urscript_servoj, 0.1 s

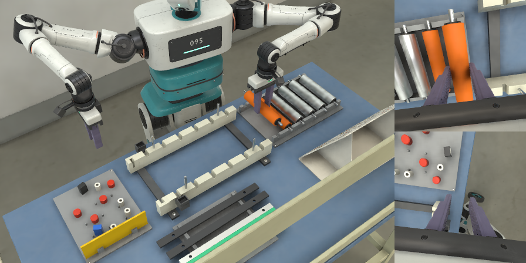R joints 44 119 -41 132 -70 81 -78, 250 -430 159, 0 0 -100, -99 -16 0, 39. L joints 98 57 -96 137 -87 87 -91, 306 199 97, 0 0 -100, 16 -99 0, 39. Torso joints 380. Base. Camera 1284 -492 1248, -62 27 -74, 42 91 -2
servoj([0.7666, 2.0744, -0.7122, 2.3062, -1.2274, 1.4193, -1.3655]) # right
rq_move(178) # right
servoj([1.7023, 0.9953, -1.6736, 2.3972, -1.5167, 1.5264, -1.5831]) # left
rq_move(177) # left
set_torso([0.380])
set_base([0.000, 0.000, 0.0000])

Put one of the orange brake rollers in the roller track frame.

servoj([0.7679, 2.0762, -0.7165, 2.3065, -1.2281, 1.4161, -1.3677]) # right
servoj([1.7278, 0.9833, -1.6471, 2.3928, -1.4723, 1.5474, -1.5749]) # left
rq_move(195) # left
set_base([0.000, 0.000, -0.0003])
